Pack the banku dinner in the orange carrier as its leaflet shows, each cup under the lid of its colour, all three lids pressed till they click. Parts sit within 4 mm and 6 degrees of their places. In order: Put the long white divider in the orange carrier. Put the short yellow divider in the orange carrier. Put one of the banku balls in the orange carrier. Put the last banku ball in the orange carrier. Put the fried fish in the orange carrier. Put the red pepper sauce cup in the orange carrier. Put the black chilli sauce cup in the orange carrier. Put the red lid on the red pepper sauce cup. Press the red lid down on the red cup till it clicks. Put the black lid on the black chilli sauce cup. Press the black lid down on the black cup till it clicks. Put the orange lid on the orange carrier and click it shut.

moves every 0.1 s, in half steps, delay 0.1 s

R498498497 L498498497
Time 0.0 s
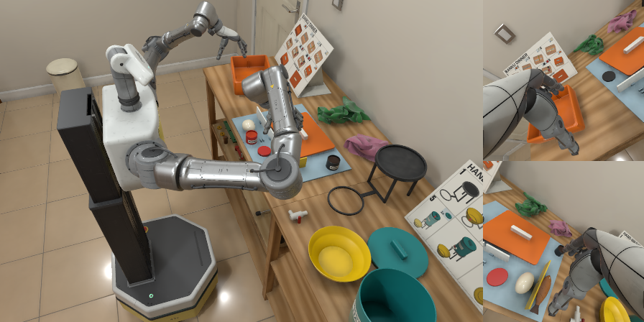C546 R538705492500600501596500529103t509490633i525612635m507613635r489613631e528669399 L489704615499600500404499471104t509510633i525388635m507387635r489387631e396704631

R498494497 L498492497
R499480498e501484502 L498480497e503482500
R500464497e501468502 L498464497e503466500
R498450497e501456502 L498450497e504454499
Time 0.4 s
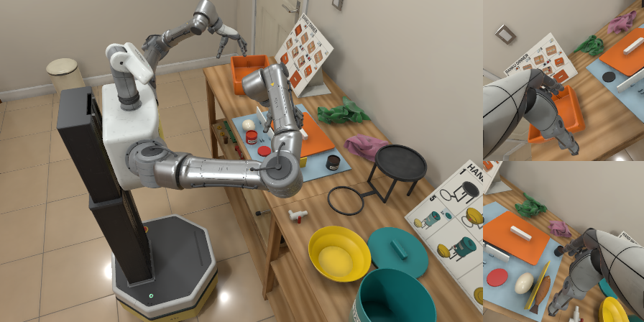C546 R538702492500600501596500529103t509490633i525612635m507613635r489613631e528668399 L489701615499600500404499471104t509510633i525388635m507387635r489387631e396702631

R496446495e500454503 L498444497e506448501
R498450497e501456502 L499448498e506452501
R499454498e501458502 L499452498e506454501
R499456498e501460502 L500456497e503458500
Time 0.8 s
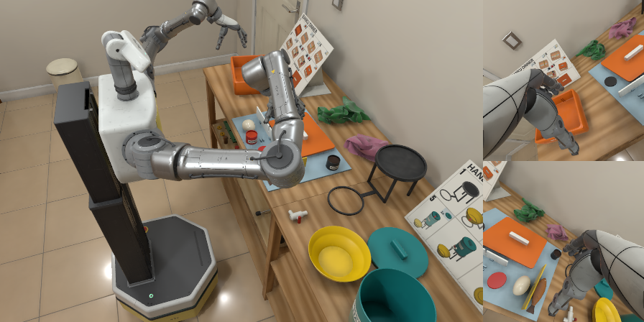C546 R538691492500600501596500529103t509490633i525612635m507613635r489613631e528658399 L489690615499600500404499471104t509510633i525388635m507387635r489387631e396692631

R498462497e500464500 L499462496e502462499
R498478497e502474499 L498476497e499476498
R499492496
hold
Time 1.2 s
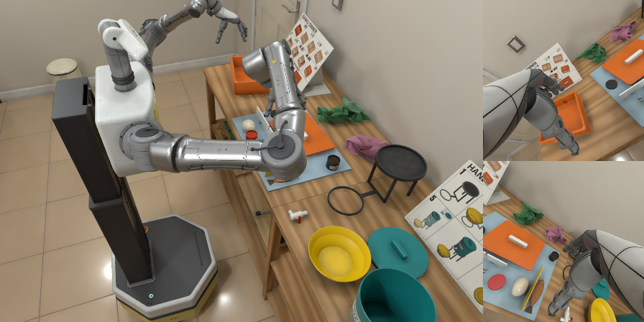C546 R538685492500600501596500529103t509490633i525612635m507613635r489613631e528650399 L489683615499600500404499471104t509510633i525388635m507387635r489387631e396684631

hold
R499496498
hold
Lm500501500
Li498500500m499513501r500507501
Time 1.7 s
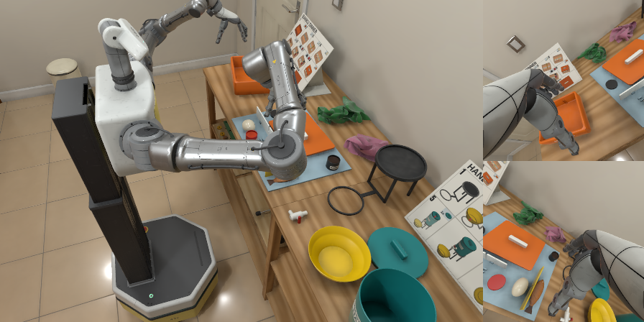C546 R538685492500600501596500529103t509490633i525612635m507613635r489613631e528649399 L489684615499600500404499471104t509510633i525388635m507387635r489387631e396684631

Li495500500m498546486r499535497
Li493500500m499556464r499564471
Li494500500m501544452r500557450
Lm501519466r500528449
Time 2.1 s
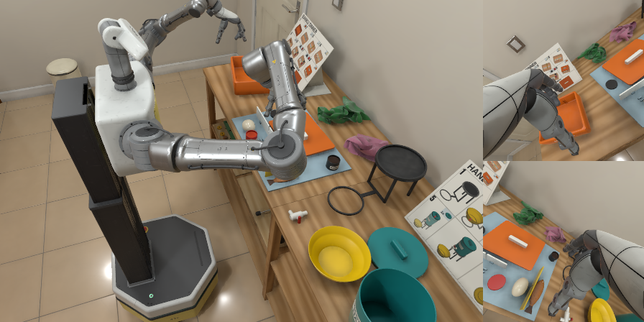C546 R538685492500600501596500529103t509490633i525612635m507613635r489613631e528649399 L489684615499600500404499471083t509510633i520387635m505435619r489429624e396684631

Lm501505485r501506474
Lm501502493r502501491
Lm501500495r501499495
Lm500500496r500499496
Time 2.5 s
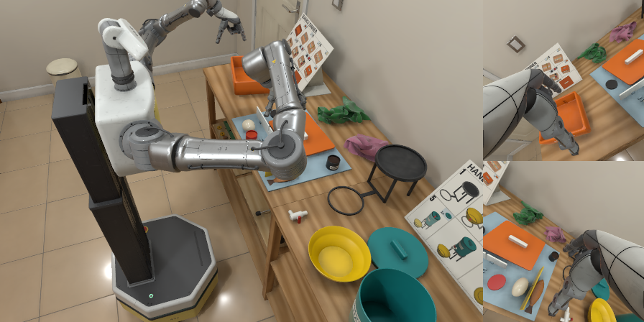C546 R538685492500600501596500529103t509490633i525612635m507613635r489613631e528649399 L489684615499600500404499471073t509510633i517388634m506453584r489458575e396684631

hold
R499498493 L499500493t501495501i500508501
R504494482 L505506486t501492501i499511501
R509490463 L513516475t502490501i500512501
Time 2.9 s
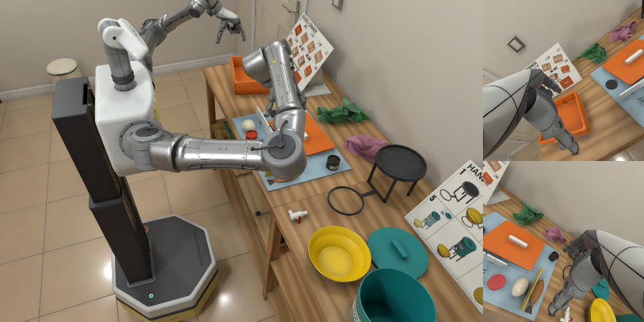C546 R538685492500600501596500529103t509490633i525612635m507613635r489613631e528649399 L489684614499600500404499471071t509509633i517391635m506453580r489457571e396684631

R516484439 L524528459t502490500i500510500
R522480422 L532540444500498500500t501491500i500510500
R526476411 L544552433t502491500i500510500
R528476407 L550558428502498499500t502491500i500510500
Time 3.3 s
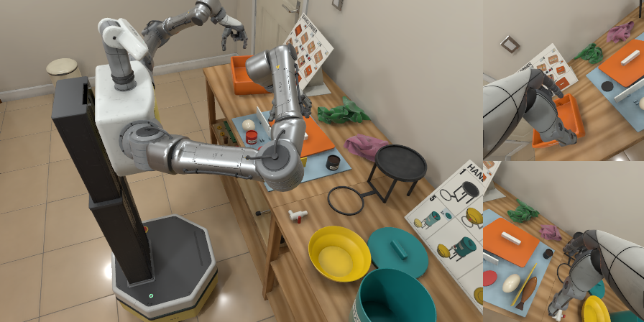C546 R541682481500600501596500529103t509490633i525612635m507613635r489613631e524649387 L494690607499600500404499471049t511495634i516406635m506453580r489457571e401686630

R527476405 L550560428t502491500i500511500e573548486
R527476405 L547560427t502491500i500511500
R526474403 L546560426499498498500t502491500i500511500
R524474405 L548558425t501492500i500511500
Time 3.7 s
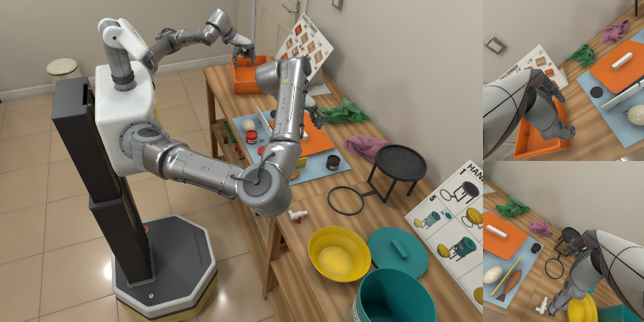C546 R548677460500600501596500529103t509490633i525612635m507613635r489613631e513648368 L505703592499600500405499470031t513484634i516420635m506453580r489457571e416694628

R524472405 L550558428t501492500i500505500
R520476416 L551560429500498500500t502492500i500504500
R515482438 L547562427t500498499i500505499
R511488459 L544564430t501486496i502518495m500500498r500500498
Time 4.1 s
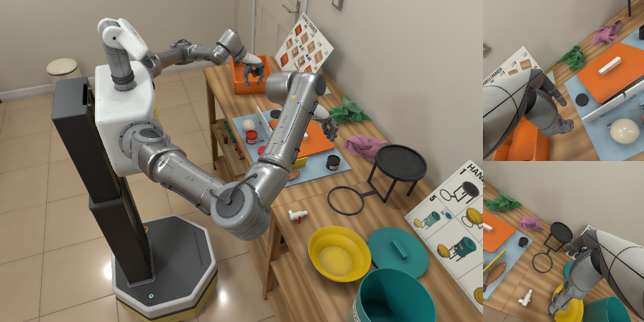C546 R553672441500600501596500529103t509490633i525612635m507613635r489613631e500647354 L516717576499600500405499468017t515474634i517429636m507453580r489457571e432705621

R507492477 L544564430t500499500i499500500m500500501r500499500
R501494489 L542566434500498497500t500499501i499494501m500500501r500500501
R498496494 L538568442t499500501i499497501m500500501r500500501
L527564456t501486496i502514495m500500497r500500497
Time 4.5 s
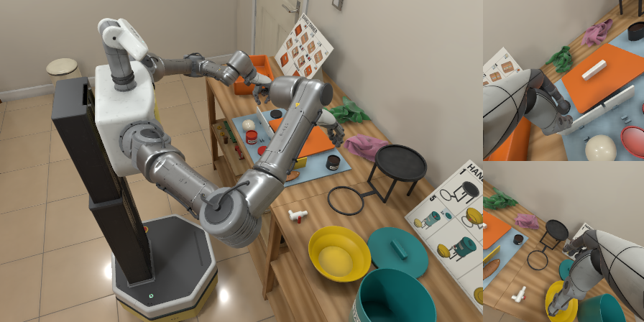C546 R555670434500600501596500529103t509490633i525612635m507613635r489613631e496646351 L526731560499600500406499467009t515469634i517434635m507453580r489456571e444715610

L513550477t500500501i500498500m500500499r500500499
L502530496i499492502m500500501r500500501
L498512501
R497498502 L497502502
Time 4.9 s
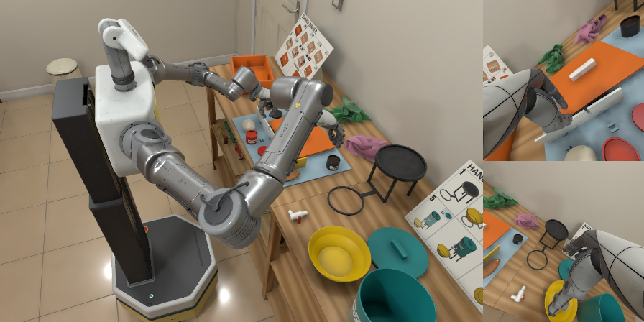C546 R555670434500600501596500529103t509490633i525612635m507613635r489613631e496646351 L531742554499600501406499467006t516466634i517434634m507453580r489457570e447721604

hold
hold
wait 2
R494496502 L494498502
hold
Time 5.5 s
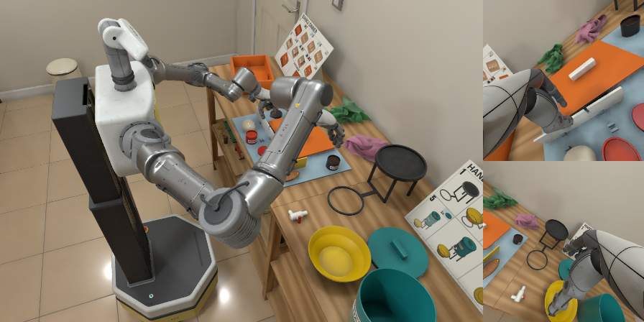C546 R555670434500600501596500529103t509490633i525612635m507613635r489613631e496646351 L531742554500600500406500467010t515469635i517431635m507453580r489456571e446722604

hold
R497496502
L498498501
hold
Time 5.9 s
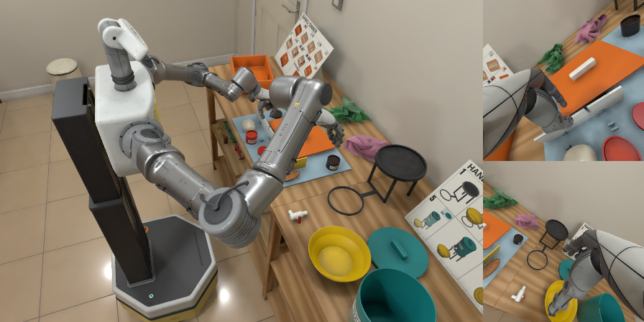C546 R555670434500600501596500529103t509490633i525612635m507613635r489613631e496646351 L530742554500600500406500467010t515469635i517431635m507453580r489456571e446722605

L498512504
L498530504498498501500
L498538504
L498538504
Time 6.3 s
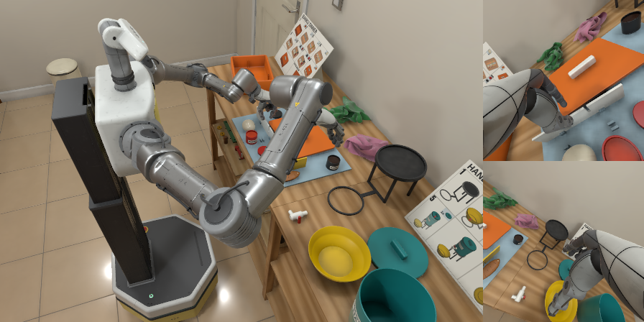C546 R555670434500600501596500529103t509490633i525612635m507613635r489613631e496646351 L530745555499600500406499467010t515469635i517431635m507453580r489456571e445723604

L497536502
L498530501
L498518501
hold
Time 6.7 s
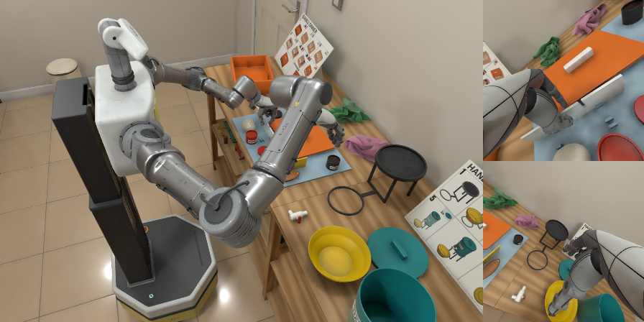C546 R555670434500600501596500529103t509490633i525612635m507613635r489613631e496646351 L530753555499600500406499466010t515469635i517431635m507453580r489456572e442726603

hold
hold
Lt501494499i500502500
Lt501493499i500504500
Lt501494500i500504500
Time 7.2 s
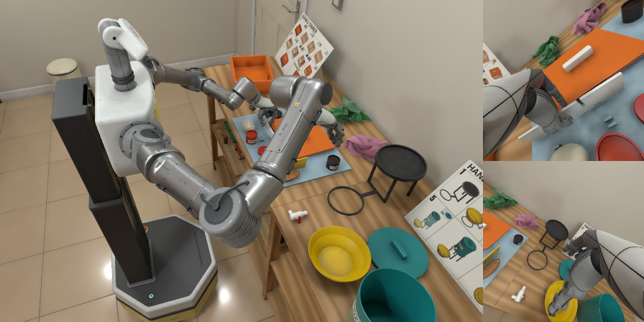C546 R555670434500600501596500529103t509490633i525612635m507613635r489613631e496646351 L530754555499600500406499466007t516466634i517432635m507453580r489456572e442727603

Lt500496500i500505500
Lt500497500i500505500
Lt501496500i501505500
Lt501496500i501505500
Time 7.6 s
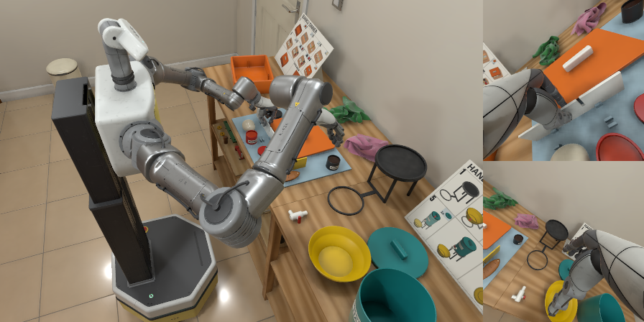C546 R555670434500600501596500529103t509490633i525612635m507613635r489613631e496646351 L530754555499600500406499466000t517460634i517438636m507453580r489456572e442727603

Lt501496500i501505500
Lt500499499i500502499
Lt501494498i501506498m500500499r500500499
Lt501489496i502510496m500500496r500500497
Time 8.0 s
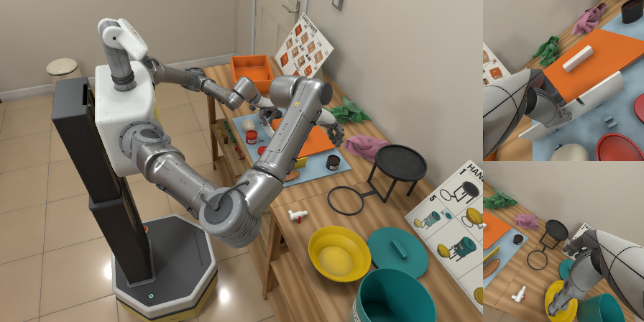C546 R555670434500600501596500529103t509490633i525612635m507613635r489613631e496646351 L530754555499600500406499466000t517459635i518441636m507453580r489456571e442727603

Lt501487495i502512495
Lt501487495m500500497r500500497
Lt501487496i502512495m500500497r500500497
Lt501488496m500500497r500500497
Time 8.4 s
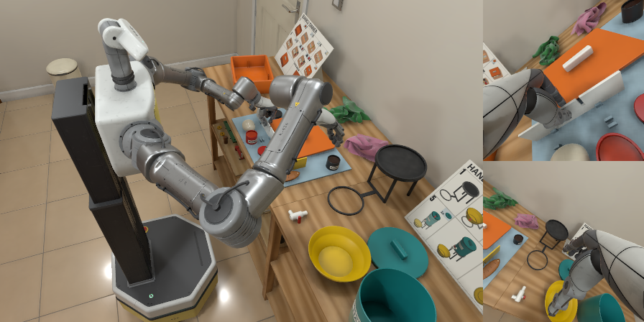C546 R555670434500600501596500529103t509490633i525612635m507613635r489613631e496646351 L530754555499600500406499466000t517457634i518441635m507453576r489456568e442727603

Lt501488496m500500497r500500497
L497490500t501488496m500500497r500499497e507490505
L497474500
L498452501t501488496m500500497r500499497
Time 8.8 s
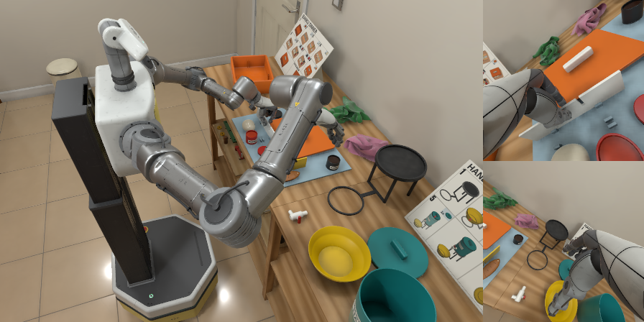C546 R555670434500600501596500529103t509490633i525612635m507613635r489613631e496646351 L530753555499600500406499466000t517457634i519441635m507453572r489456564e442726604

L498430501
L497414502t501488496m500499497r500499498
L497408505
L494414522501502502500
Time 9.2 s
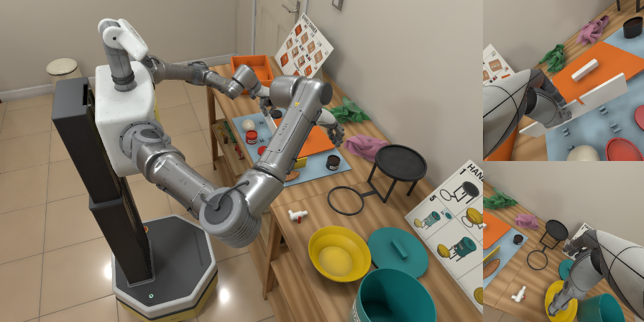C546 R555670434500600501596500529103t509490633i525612635m507613635r489613631e496646351 L530738555499600500406499466000t517457634i519441635m507452569r489455561e447720605

L491430553501504502500e490450536
L486452582500506500500
L482476600500506500500
L481492609503506500500
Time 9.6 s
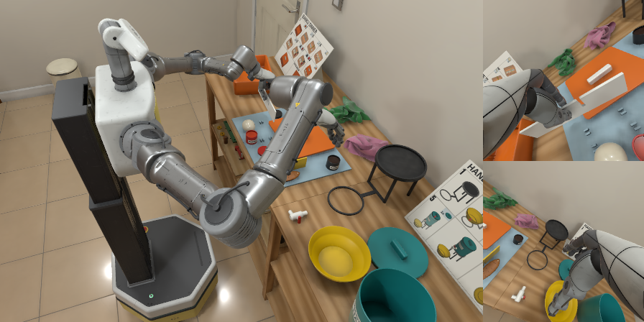C546 R555670434500600501596500529103t509490633i525612635m507613635r489613631e496646351 L529725568499600500405499469000t517457634i519442635m507452568r489454561e444711612

L481498609503506500500
L481498609502506499500
L480496610502506499500
L480496610503506500500
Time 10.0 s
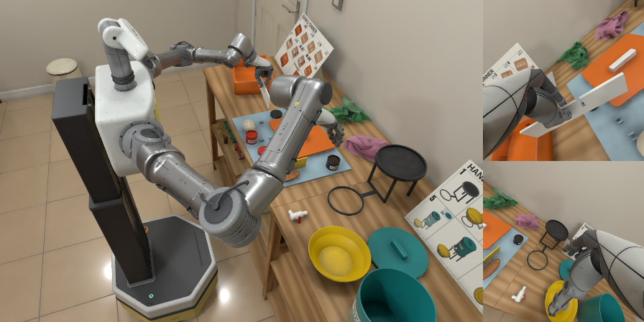C546 R555670434500600501596500529103t509490633i525612635m507613635r489613631e496646351 L525725592499600502403499474000t517457634i519442635m507452568r489454561e428705621

L481496606503506500500
L483498605503506500500
L483500608502506499500
L483500608502506499500
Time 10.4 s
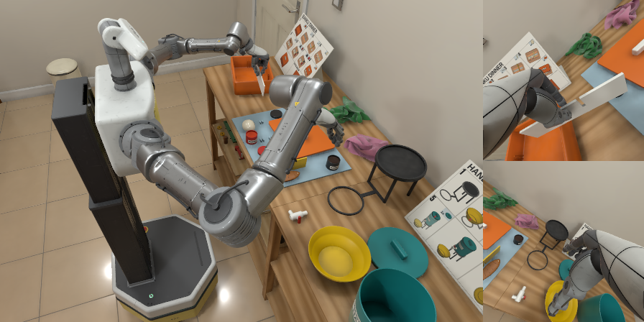C546 R555670434500600501596500529103t509490633i525612635m507613635r489613631e496646351 L522724615498600503402499479000t517457634i519442635m507452568r489454561e415699626

L480496607503506500500
L478498608503506500500
L477504607503506500500
L477510604503506500500
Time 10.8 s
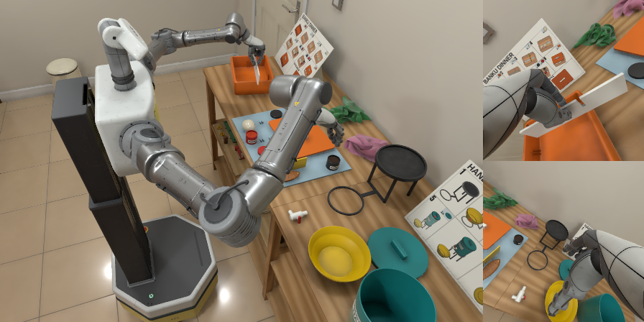C546 R555670434500600501596500529103t509490633i525612635m507613635r489613631e496646351 L518725639498600504401499484000t517457634i519442635m507452568r489454561e408694629

L478514601503506498500
L481516589503504498500
L486514567503504500500
R498500497 L492510539
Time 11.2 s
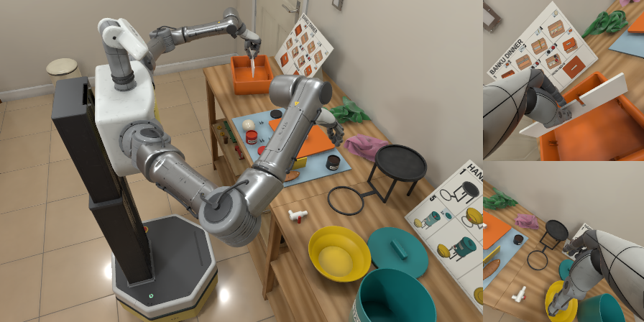C546 R555669435500600501596500529103t509490633i525612635m507613635r489613631e496646351 L514728660499600505401499488000t517457634i519442635m507452568r489454561e406692629

L497504515
hold
hold
hold
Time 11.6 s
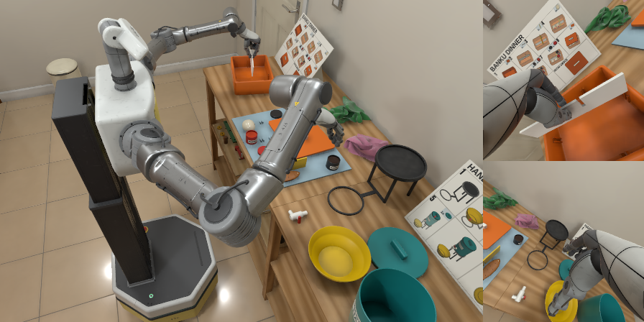C546 R555670434500600501596500529103t509490633i525612635m507613635r489613631e496646351 L513730664498600506401499489000t517457634i519442635m507452568r489454561e408692629

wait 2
L499496496
L501496494
Lt503487496i501512496r500499499
hold
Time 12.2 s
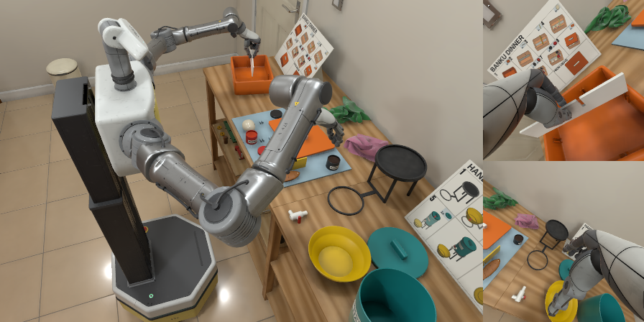C546 R555670434500600501596500529103t509490633i525612635m507613635r489613631e496646351 L514730664498600506401499489000t517457634i519442635m507452568r489454561e408692629

hold
L498502497502498493500
L496508495504494489500
L493512495504492489500
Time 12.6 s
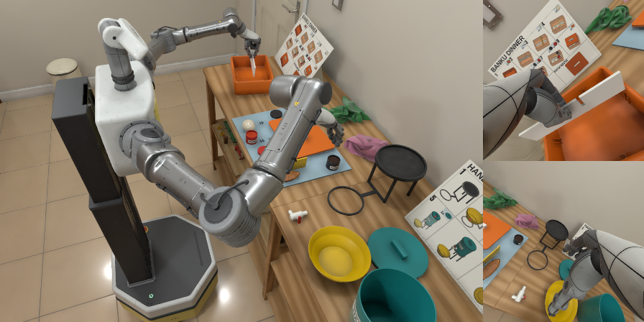C546 R555670434500600501596500529103t509490633i525612635m507613635r489613631e496646351 L514730663500600507401501488000t517457634i518441636m507452568r489453560e407693629

L493512495503494490500
L498516497
L499518498500500497500
L499518496
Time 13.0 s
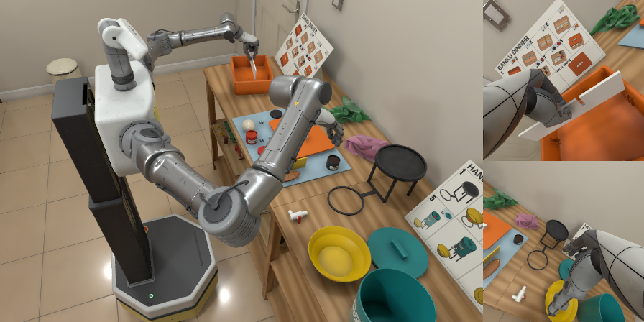C546 R555670434500600501596500529103t509490633i525612635m507613635r489613631e496646351 L514733663506599509402507484000t517457634i518441636m507452568r489453560e403696628

L498516494
L499516496
L499516498497500500500
L497516502492498499500
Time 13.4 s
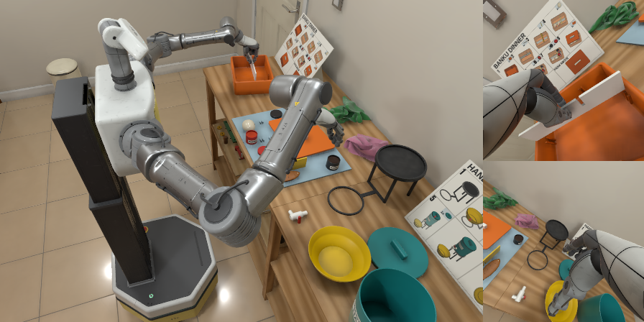C546 R555670434500600501596500529103t509490633i525612635m507613635r489613631e496646351 L514737663506599509402508484000t517457634i518441636m507452568r489453560e402698628

L498514504490500497500
L498508501493500498500
L499504498
hold
